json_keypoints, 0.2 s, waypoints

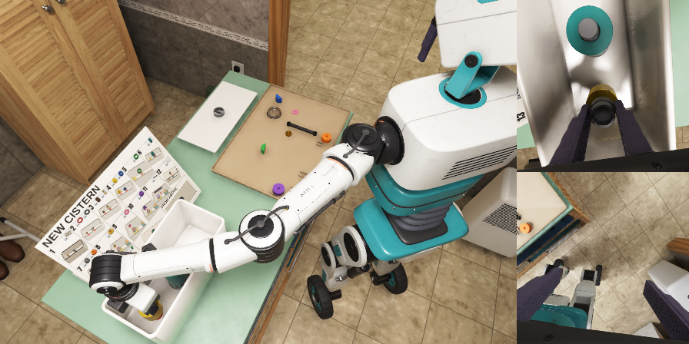R 335 -191 1179, 0 0 -100, 0 -100 0, 128. L -67 819 942, -1 0 -100, -70 -72 0, 37. Base. Camera -344 604 1849, 53 -16 -83, -30 -95 0
{"right": {"points": [335.2, -190.6, 1299.2, 335.2, -116.6, 1179.2, 335.2, -264.6, 1179.2]}, "left": {"points": [-66.0, 818.7, 1062.5, -86.5, 798.6, 942.6, -47.0, 839.1, 942.3]}, "base": [0.0, 0.0, 0.000]}

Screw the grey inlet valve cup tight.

{"right": {"points": [335.8, -191.1, 1299.1, 335.8, -117.1, 1179.1, 335.8, -265.1, 1179.1]}, "left": {"points": [-65.1, 818.5, 1063.5, -74.3, 815.1, 943.5, -55.4, 821.7, 943.5]}}
